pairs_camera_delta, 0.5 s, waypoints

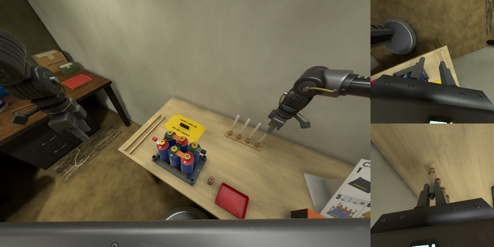R 437 38 640, 0 65 76, -72 53 -45, 13. L -374 36 463, 0 65 76, -39 -70 60, 37. Base. Camera 674, 0 -65 -76

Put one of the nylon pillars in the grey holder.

R: position x=-89 y=+7 z=-62 rotation rx=+0.3 ry=-18.7 rz=-22.0 grip=-13 | L: position x=+0 y=+0 z=+0 | base forward=+0 left=+0 turn_left=+0.0
